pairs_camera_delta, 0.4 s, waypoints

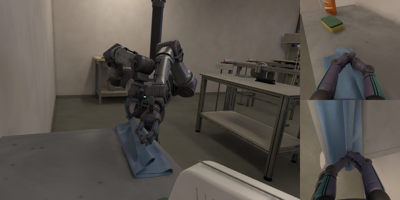R -64 50 729, -23 97 2, -91 -21 -36, 0, tips 0 -4 97, 8 2 98, -8 2 97. L -14 101 537, -22 68 -70, -97 -8 22, 0, tips 0 3 96, 8 5 96, -8 -2 99. Camera 1193, 6 -97 -24

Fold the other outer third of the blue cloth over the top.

R: position x=+7 y=+3 z=+3 rotation rx=-0.6 ry=-0.1 rz=-0.1 grip=+20 thumb thumb_x=+0 thumb_y=-13 thumb_z=-2 index index_x=+0 index_y=+15 index_z=-1 middle middle_x=+0 middle_y=+15 middle_z=-1 | L: position x=+6 y=+3 z=+2 rotation rx=-0.3 ry=-0.1 rz=+0.3 grip=+18 thumb thumb_x=+0 thumb_y=+14 thumb_z=+0 index index_x=+0 index_y=-20 index_z=+1 middle middle_x=+0 middle_y=-14 middle_z=-2
